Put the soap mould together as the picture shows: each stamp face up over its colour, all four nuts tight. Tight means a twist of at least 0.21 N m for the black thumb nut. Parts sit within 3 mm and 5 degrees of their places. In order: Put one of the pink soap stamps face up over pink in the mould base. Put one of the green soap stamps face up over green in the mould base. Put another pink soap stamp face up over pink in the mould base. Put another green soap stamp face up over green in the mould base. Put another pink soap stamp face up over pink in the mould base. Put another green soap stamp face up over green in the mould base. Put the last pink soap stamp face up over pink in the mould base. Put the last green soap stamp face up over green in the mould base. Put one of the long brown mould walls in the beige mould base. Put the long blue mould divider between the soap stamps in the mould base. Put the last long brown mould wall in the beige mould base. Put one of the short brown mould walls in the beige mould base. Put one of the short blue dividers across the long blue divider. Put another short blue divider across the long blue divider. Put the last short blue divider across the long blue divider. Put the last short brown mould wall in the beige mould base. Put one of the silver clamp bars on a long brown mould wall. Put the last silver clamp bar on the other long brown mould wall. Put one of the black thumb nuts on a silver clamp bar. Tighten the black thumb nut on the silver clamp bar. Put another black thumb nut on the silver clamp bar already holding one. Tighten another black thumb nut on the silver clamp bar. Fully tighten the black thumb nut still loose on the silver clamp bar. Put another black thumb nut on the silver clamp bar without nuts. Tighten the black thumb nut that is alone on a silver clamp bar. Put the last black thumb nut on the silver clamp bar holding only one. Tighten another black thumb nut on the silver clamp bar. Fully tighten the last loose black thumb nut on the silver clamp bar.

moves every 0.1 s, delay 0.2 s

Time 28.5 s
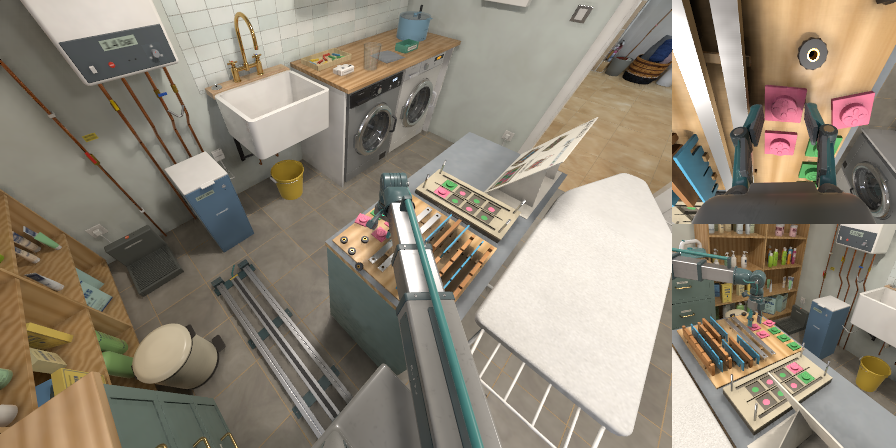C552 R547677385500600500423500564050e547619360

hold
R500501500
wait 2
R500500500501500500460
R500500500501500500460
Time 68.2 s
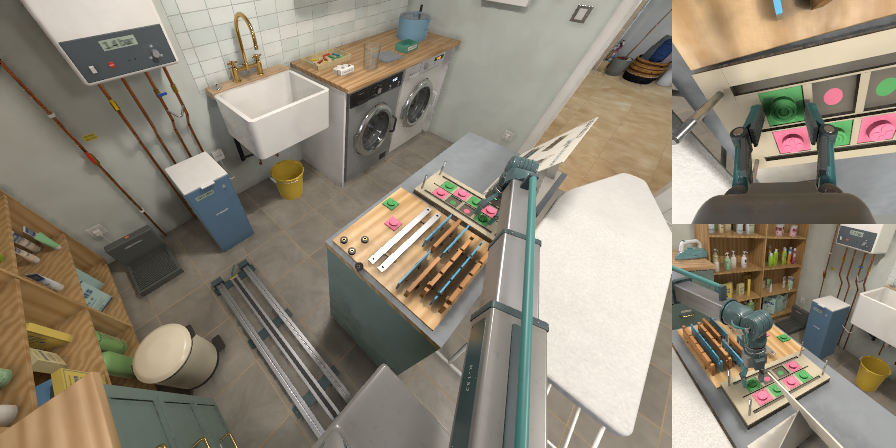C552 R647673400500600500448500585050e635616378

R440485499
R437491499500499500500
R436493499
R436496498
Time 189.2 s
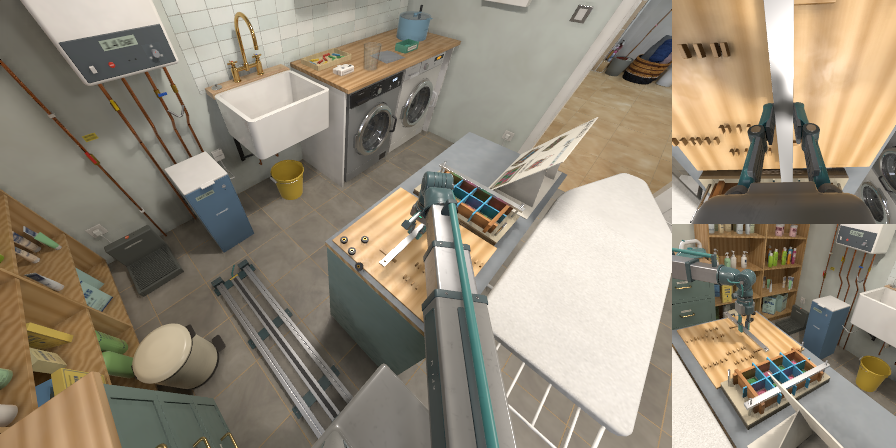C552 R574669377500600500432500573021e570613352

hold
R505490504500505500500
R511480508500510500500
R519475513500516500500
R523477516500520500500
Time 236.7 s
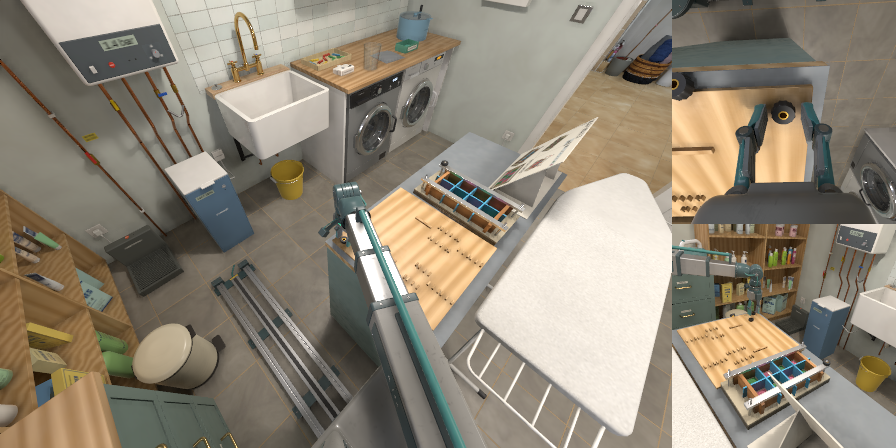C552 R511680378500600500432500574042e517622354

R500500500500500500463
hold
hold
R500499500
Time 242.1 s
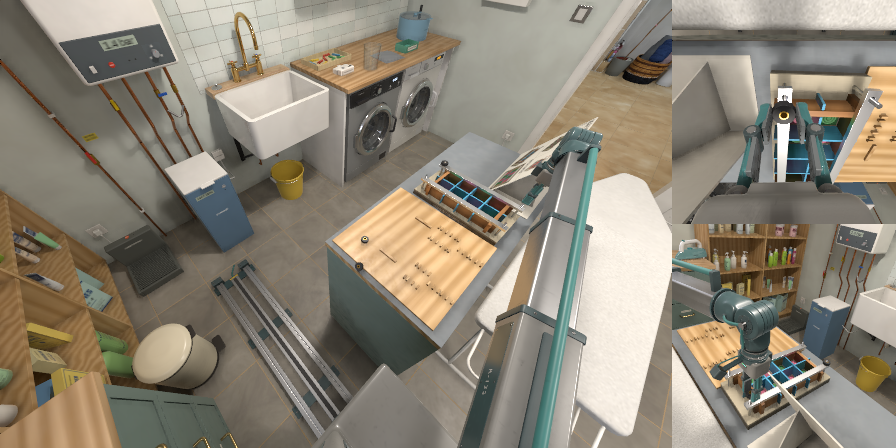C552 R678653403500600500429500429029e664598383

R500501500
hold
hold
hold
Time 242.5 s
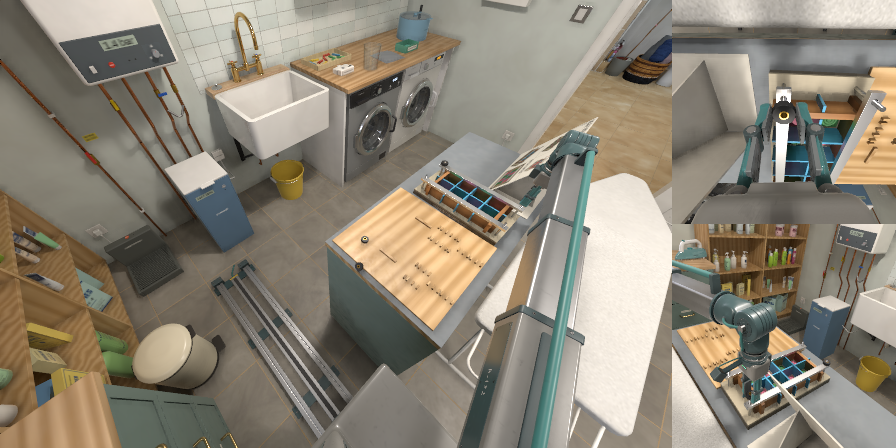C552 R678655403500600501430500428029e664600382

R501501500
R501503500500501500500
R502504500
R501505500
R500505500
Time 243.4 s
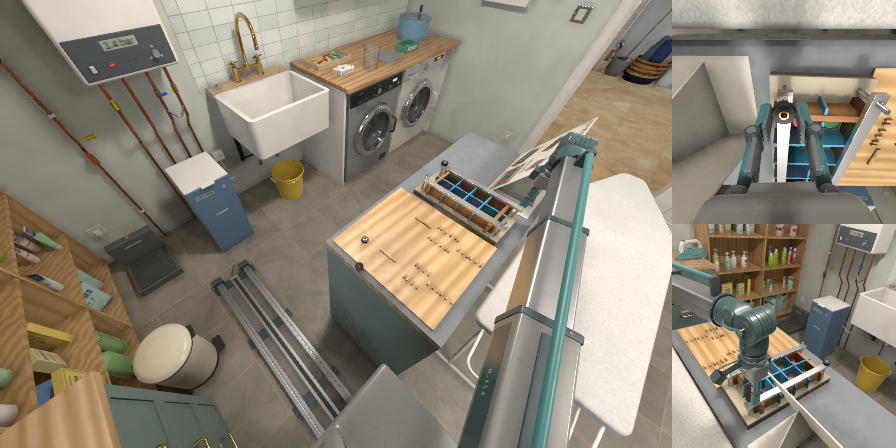C552 R678656403500600501429501429029e664602382

R500489500
R500486500
R499487499
hold
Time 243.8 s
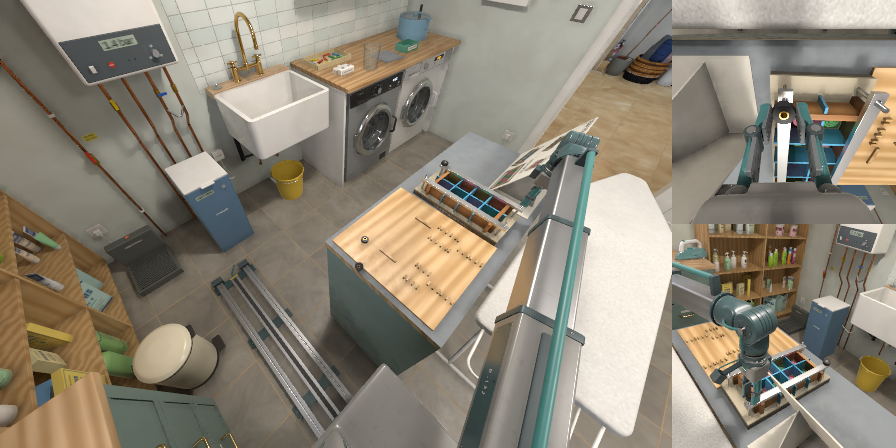C552 R678655403500600501429500429029e664601382

R500499500
hold
hold
R499505500499500500500
R499509500
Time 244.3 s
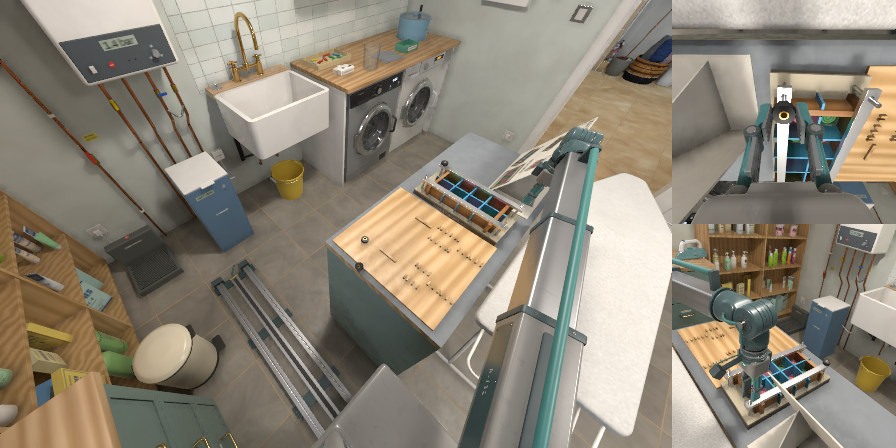C552 R678652403500600501430500429029e664598382

R499509500
hold
hold
hold
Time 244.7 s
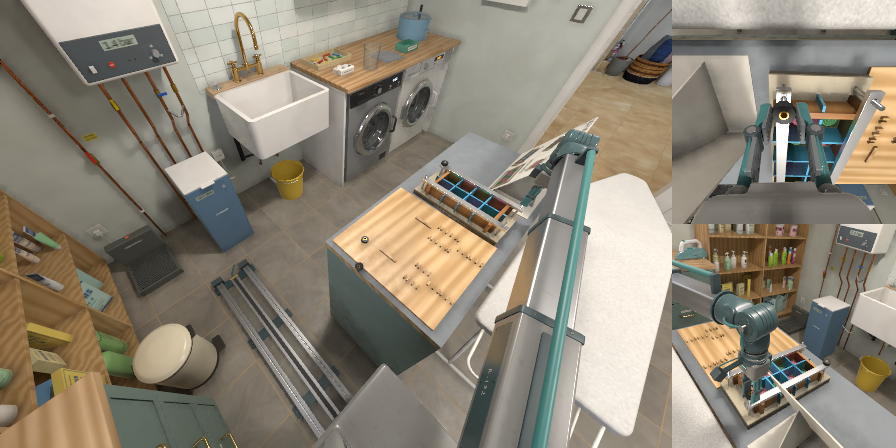C552 R678655403500600500430500429029e664600382

R499502501
R499504501501499500500
R499506501
R500506500
R500505500
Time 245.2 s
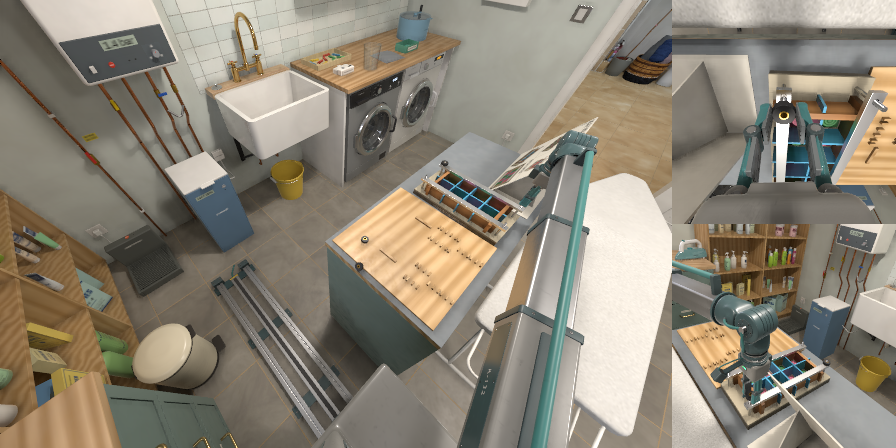C552 R678656403500600500430500429029e664601383

R500505500
hold
R500502500
hold
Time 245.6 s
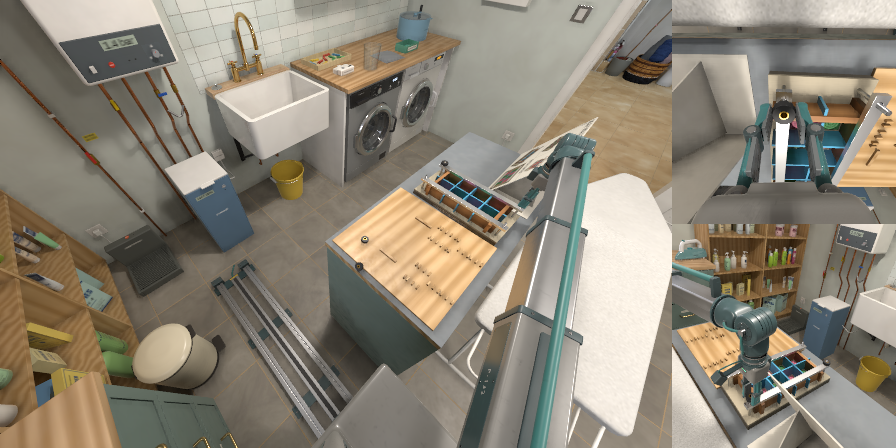C552 R678657403500600501430500428029e664602382

hold
R500503500
R500505500
R500507500
R500507500500504500500
R500505499504521499500
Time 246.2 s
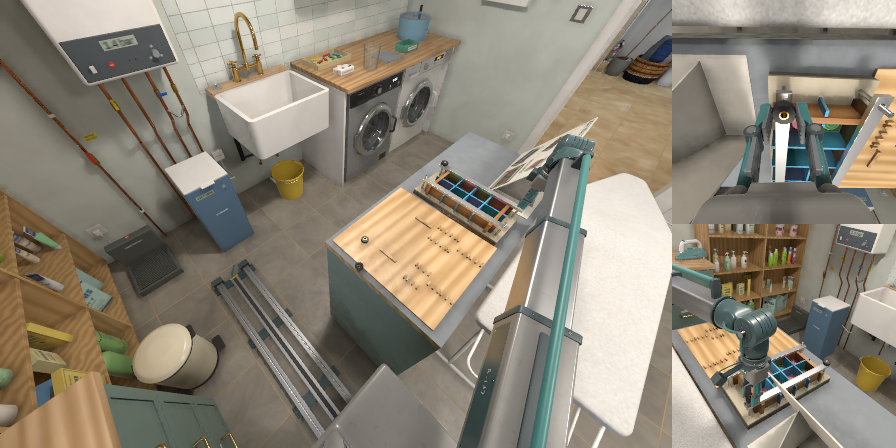C552 R678659403500600501430500428029e664603382

R500502499508540498500
R499501499512555498500
R499501499513560499500
R499501499511561501500
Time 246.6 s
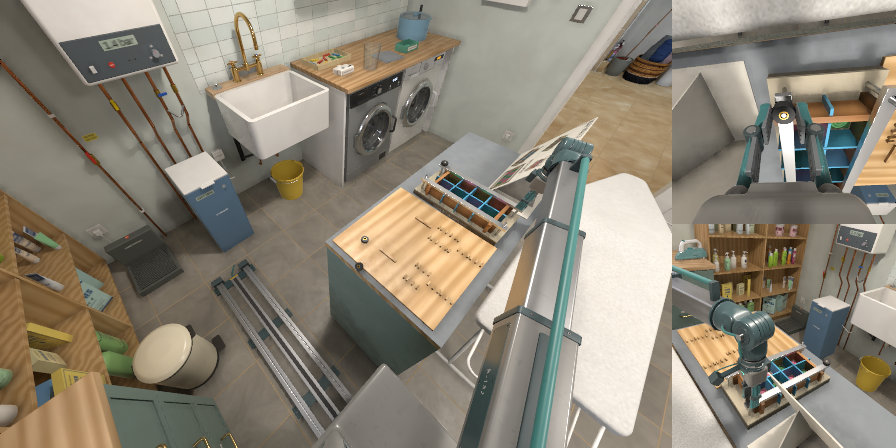C552 R678660403501600504417503444029e663605381

R499501499507561504500
R499501499505561506500
R499501500504561509500
R499501500505561509500
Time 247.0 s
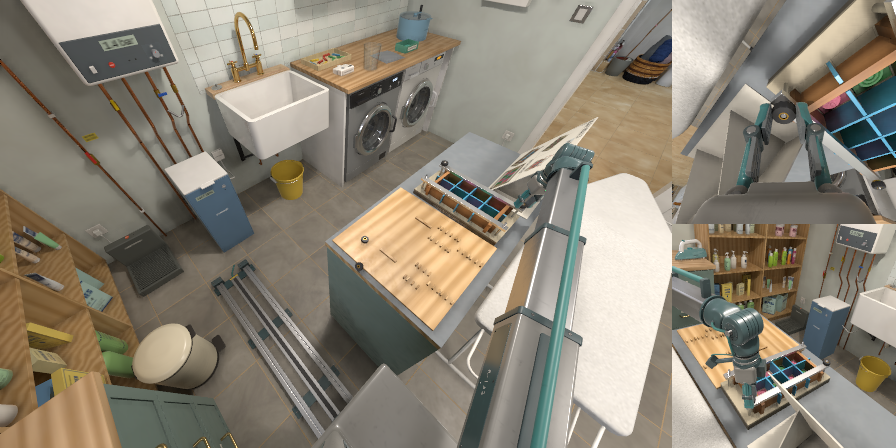C552 R678660403506599514400506503029e660606375

R498501500505561510500
R498500500505561510500
R498500500506560511500
R498500500507560511500
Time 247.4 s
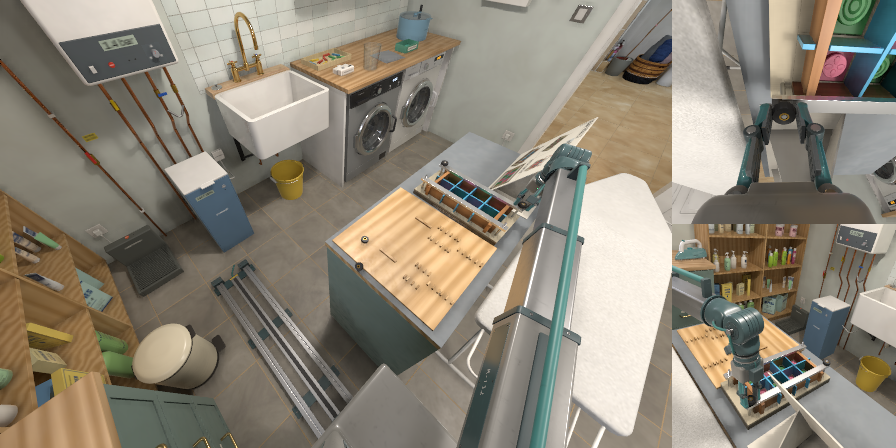C552 R678660403509599513427497569029e658606375

R498500500507561510500
R498500500507561509500
R499500500506561509500
R499500500507560508500
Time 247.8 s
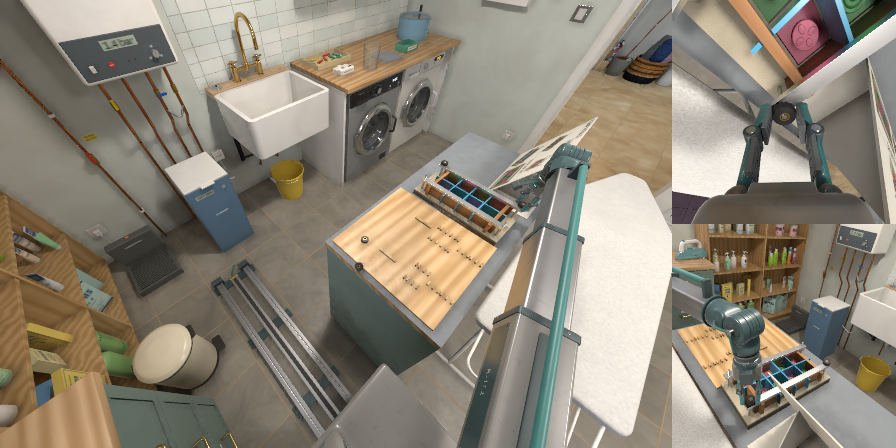C552 R678661403507599512500488599029e659606375

R498500500506557508500
R498500500505541505500
hold
hold
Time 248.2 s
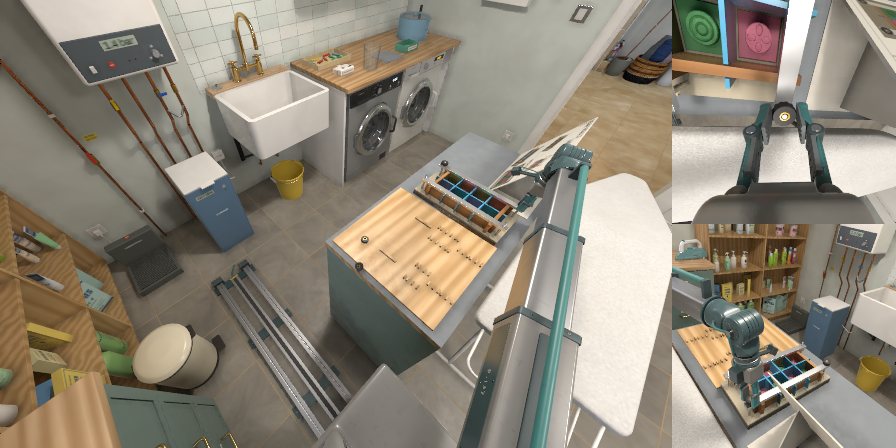C552 R678661403507599513560486579029e659606375

R499499500500501501500
hold
hold
R498499500500495500514
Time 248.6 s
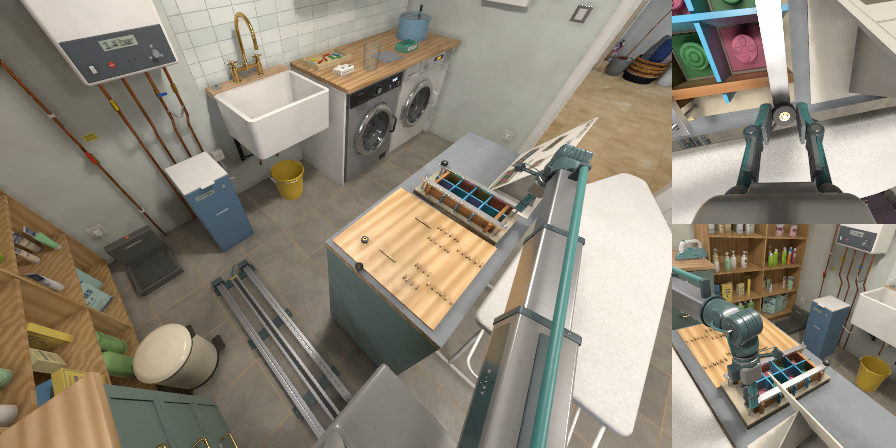C552 R678661403507599514579486559029e659606374

R498499500499487499511
R499499501498468496500
R499499500496449493500
R500499500496436491500
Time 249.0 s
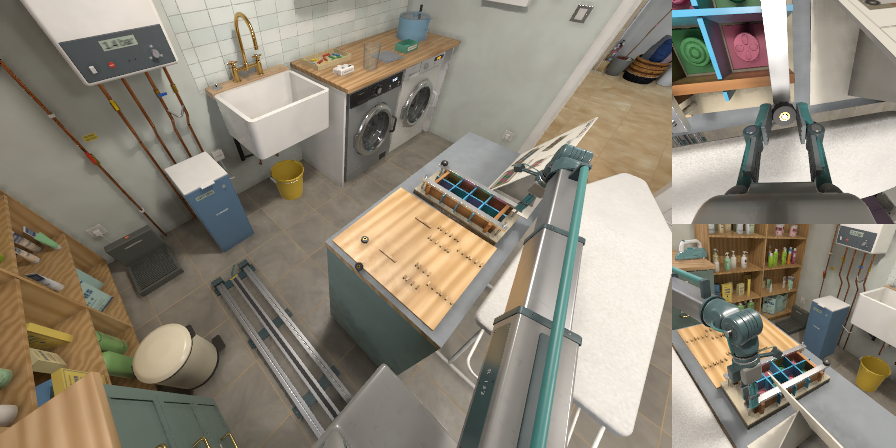C552 R677661403507599514574486565033e659606374

R500500500495431491500
R500500500495431491500
R500500500495431490500
R500500500496431490500
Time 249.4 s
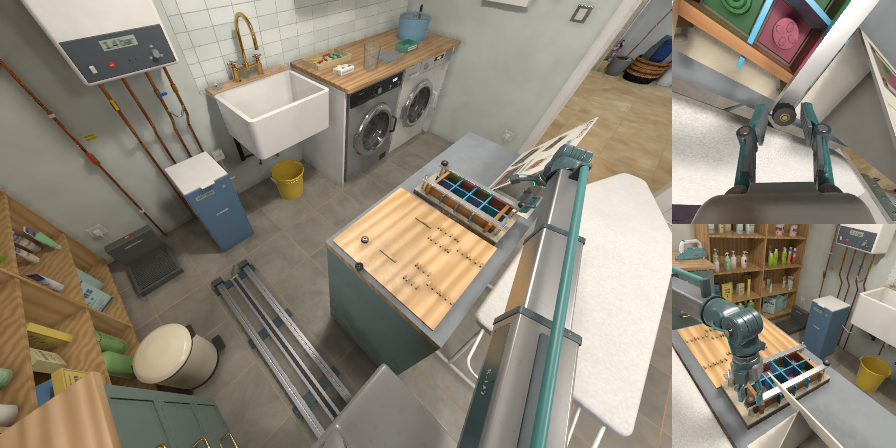C552 R677660403507599514510486598040e659606374

R500499500496430490500
R500499500495430490500
R501499500495430490500
R500500500495431490500
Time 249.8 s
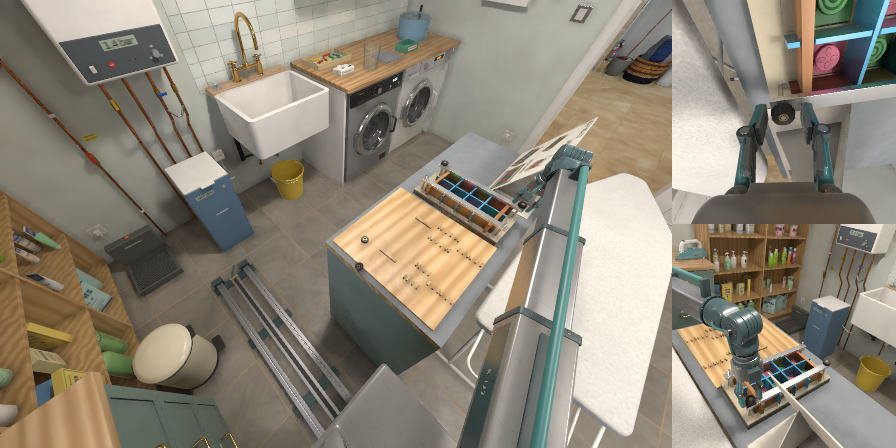C552 R677660403507599514433494574040e659606374

R500500500495431490500
R500500500495431490500
R500500500495431490500
R500499500495431491500
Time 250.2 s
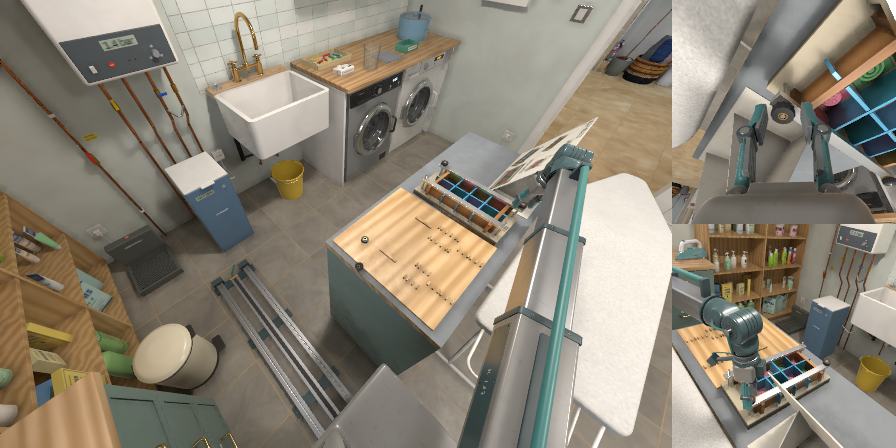C552 R677660403507599514400507501040e659605374

R500499500495431491500
R500499500495430490500
R500500500496434490500
R500500500497453493500
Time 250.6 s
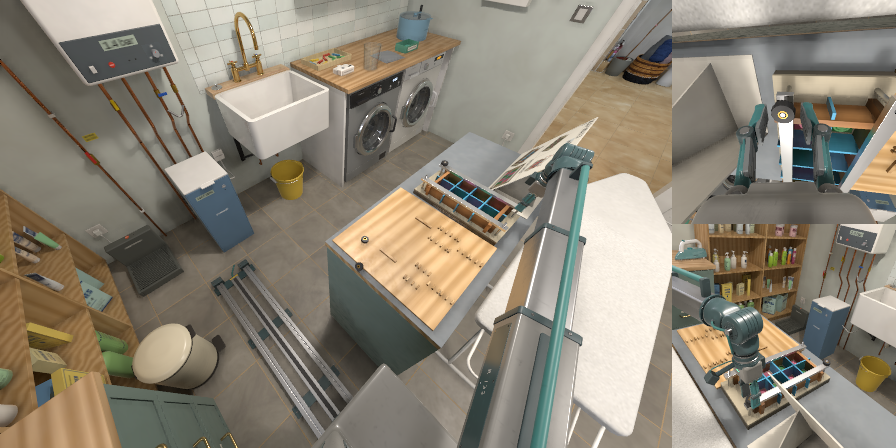C552 R677660403507599514433515427040e659605374

hold
hold
R500500500500499500500
hold
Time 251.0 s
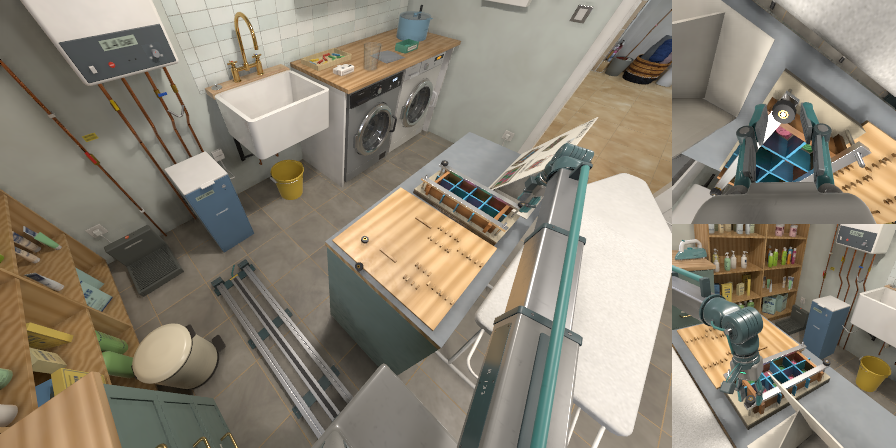C552 R677660403507599514479515403040e659605374

R500500500500501500460
R500500500500505501500
R500500500501512502500
R500500500502531504500
R500500500504550507500
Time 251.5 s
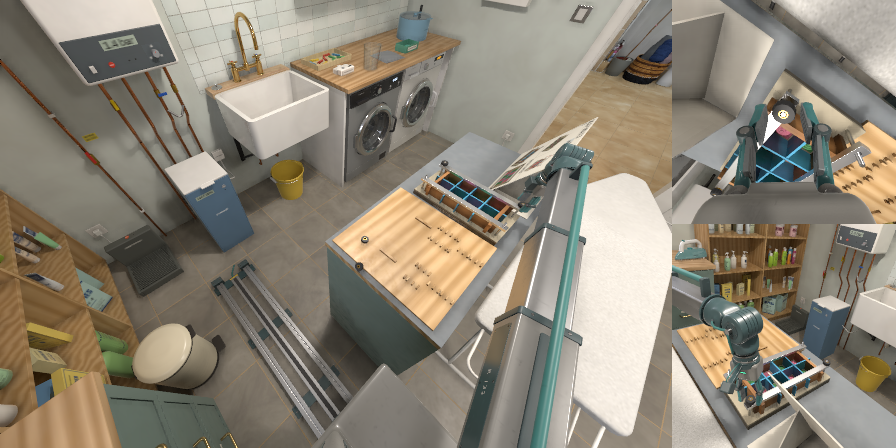C552 R677660403507599514478515404040e659605374

R500500500504563509500
R500500500505568510500
R500500500505569510500
R500501500505570510500
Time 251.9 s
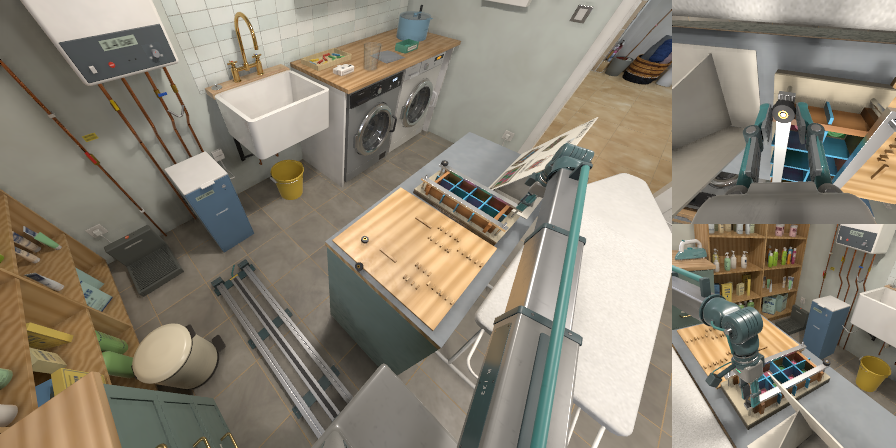C552 R678660403507599514427515433029e659605374

R500501500504569510500
R499501500504569511500
R499501500505569511500
R499501499505570511500
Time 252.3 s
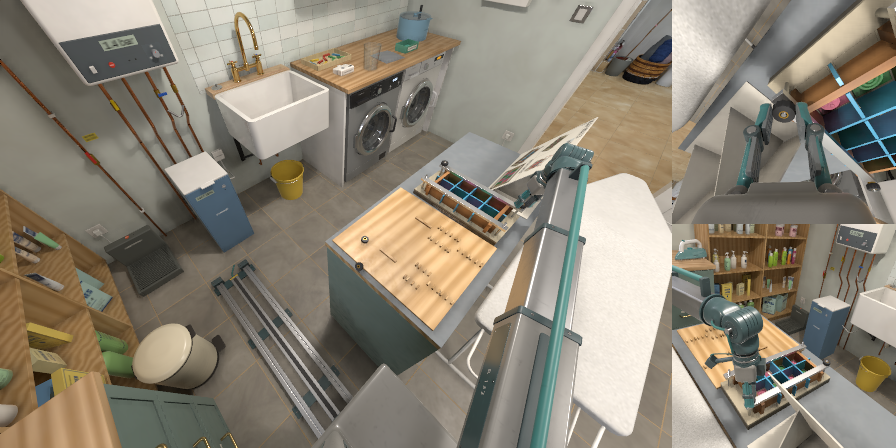C552 R678660403508599514401507509029e659605374

R499501499506570511500
R499500500506570511500
R499500500506569511500
R499500500507569511500
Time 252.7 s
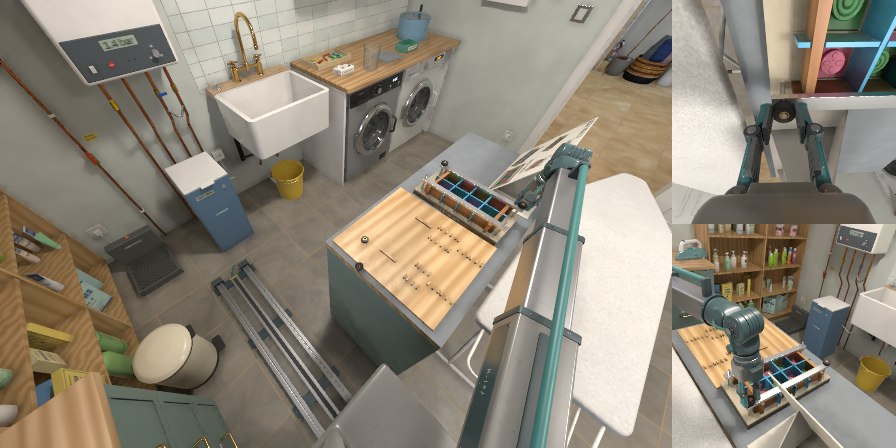C552 R678660403508599513440495580028e659605375

R499500500507569511500
R499500500508570510500
R499500500508570510500
R499500500507566509500
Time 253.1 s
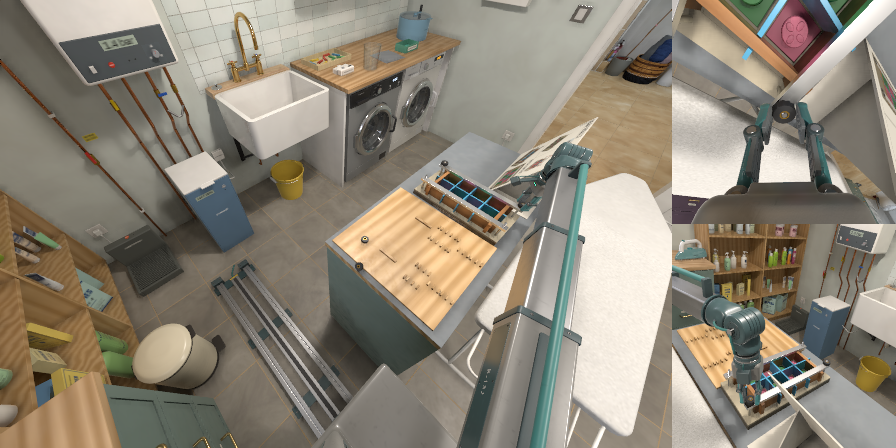C552 R678660403507599512518487598029e659605375

R499500500505547506500
hold
hold
hold
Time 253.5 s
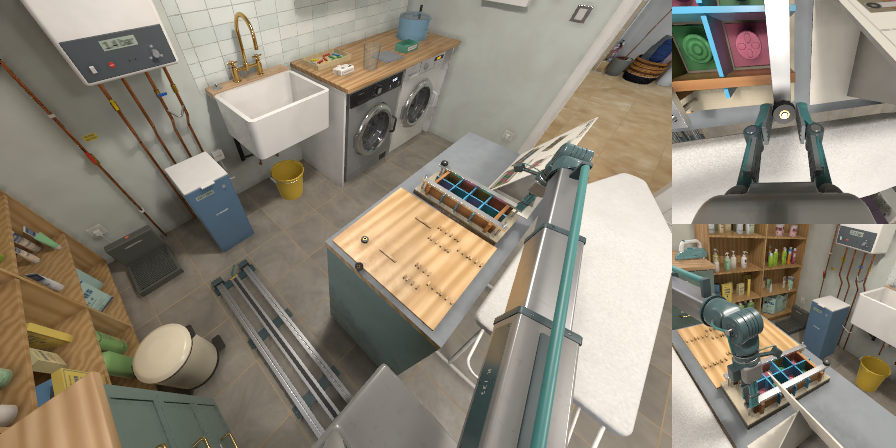C552 R678660403507599513577486562029e660605375

hold
R499500501501495500514
R499500501500487499512
R499500500499468496500
R500500500497450493500
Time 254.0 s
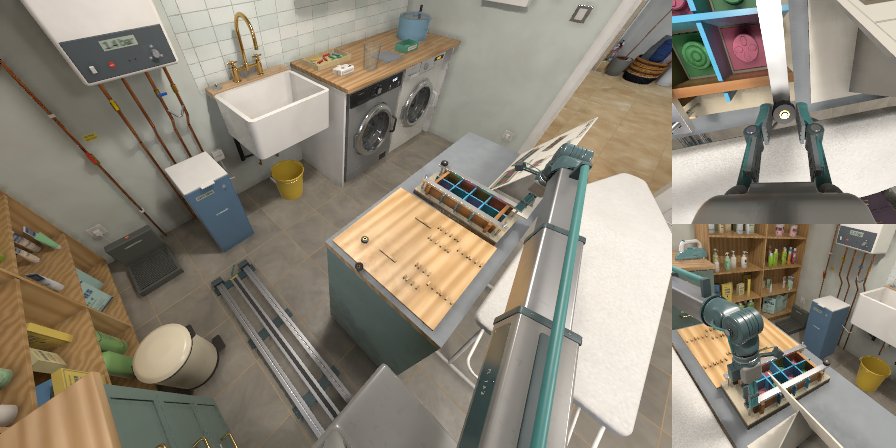C552 R678660403507599513579487560030e659605375

R500500500496437491500
R500500500495432490500
R500500500495431490500
R500500500495430490500
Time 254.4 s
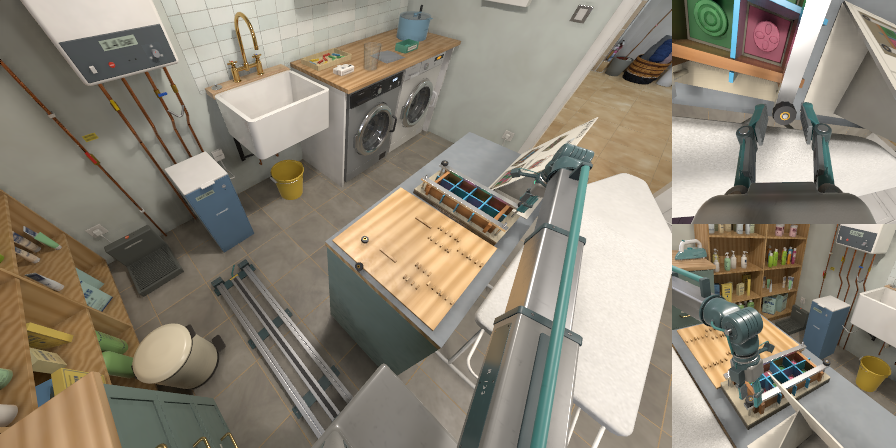C552 R677660403507599514540485590041e659605374

R501500500495430490500
R501500500495430490500
R500500500495431491500
R500500500495431491500
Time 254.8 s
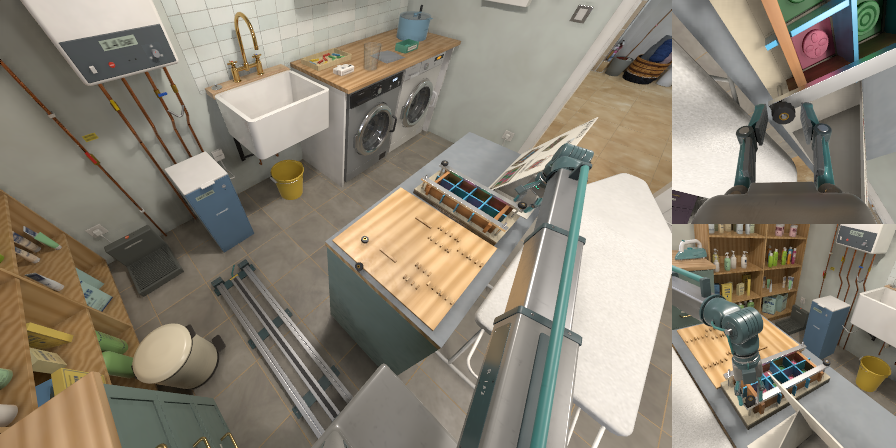C552 R677660403507599514459490591041e659605374

R500500500495431491500
R500500500496431490500
R500500500496431490500
R500500500496430490500
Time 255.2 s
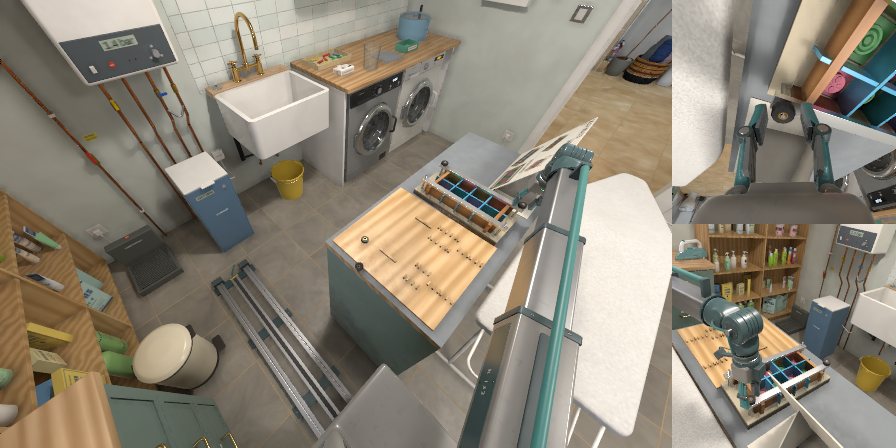C552 R678660403507599514405502531041e659605374

R500500500495430490500
R500500500495431490500
R500500500495431490500
R500500500495435491500
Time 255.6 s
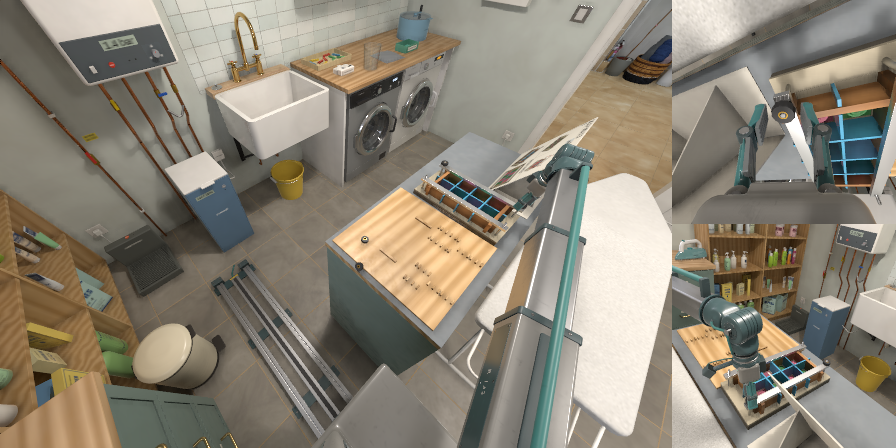C552 R678660403507599514414513451041e659605374

R500500500497453493500
hold
R500500500500492499500
hold
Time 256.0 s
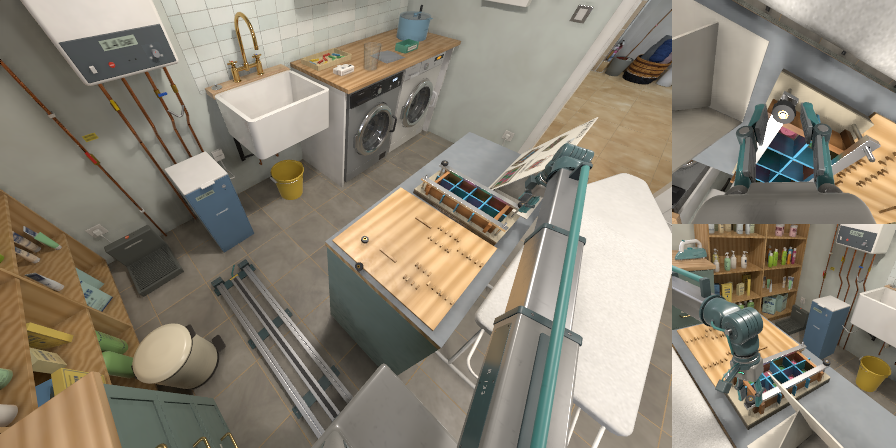C552 R678660403507599514472515405041e659605374

hold
R500500500500505501460
R500500500501513502500
R500500500502532504500
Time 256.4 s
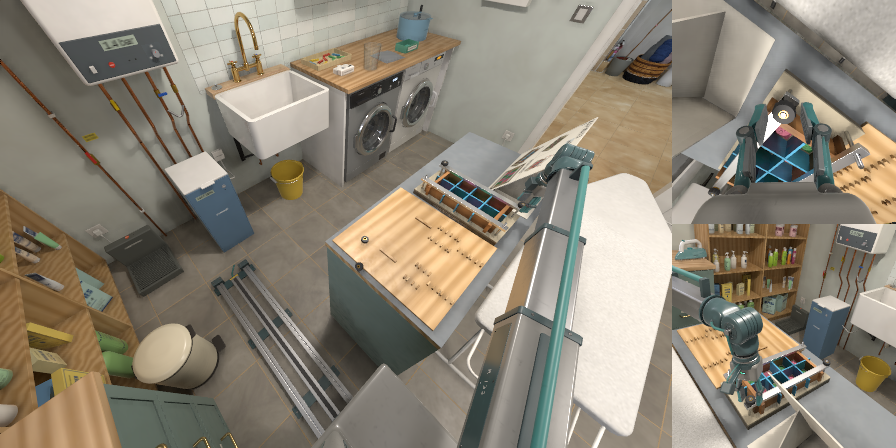C552 R678660403507599514479515403041e659605374

R500500500503550507500
R500500500504563509500
R500500500505568510500
R500500500505569510500
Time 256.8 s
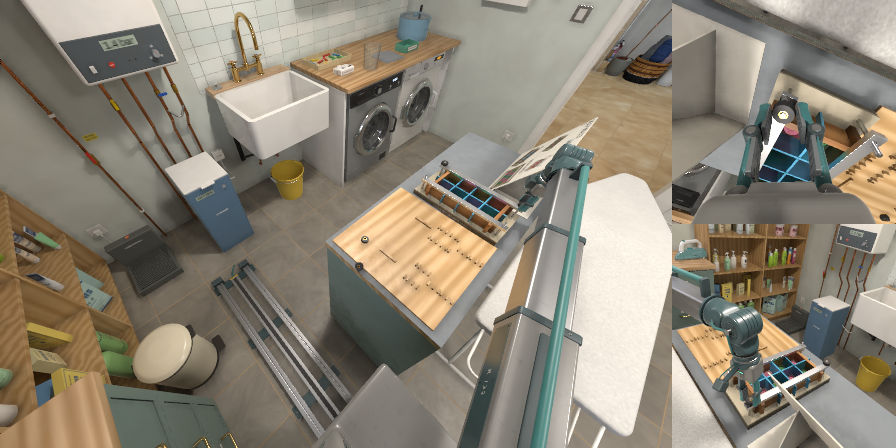C552 R678660403507599514450515415030e659605374

R499500500505570510500
R499501500505570510500
R499501500505570510500
R499501500504569510500
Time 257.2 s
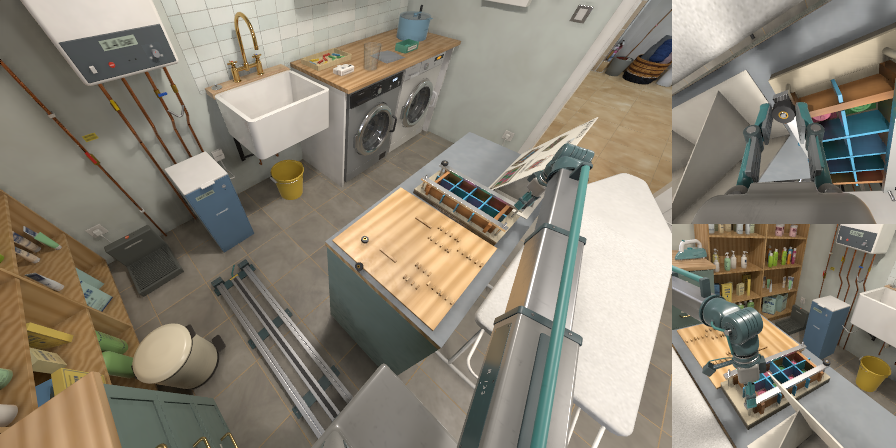C552 R678660403507599514403510478029e659605374

R499501500504569511500
R499500500505569511500
R499500500506569511500
R499500500507569511500
